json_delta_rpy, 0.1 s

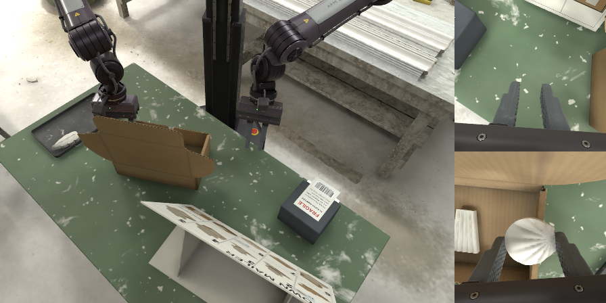R 587 -146 938, 18 3 -98, 18 -98 0, 56. L 564 227 971, 44 0 -90, 0 -100 0, 24. Base. Camera 1128 254 1690, -59 -10 -80, -21 98 3

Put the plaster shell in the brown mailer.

{"right": {"position": {"x": 3.0, "y": 16.0, "z": 2.6}, "rotation": {"roll": 0.2, "pitch": -0.1, "yaw": -3.3}, "grip": 0.45}, "left": {"position": {"x": 0.1, "y": 0.4, "z": -0.1}}}
